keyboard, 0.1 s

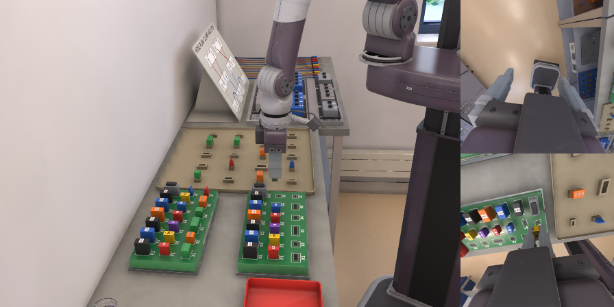R 86 542 940, 0 100 1, 12 -1 99, 12. L 418 450 539, 0 100 0, -81 0 59, 94. Base. Camera 644, -2 46 89, 100 4 0

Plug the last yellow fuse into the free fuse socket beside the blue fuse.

R> d1 f8 s10 x12
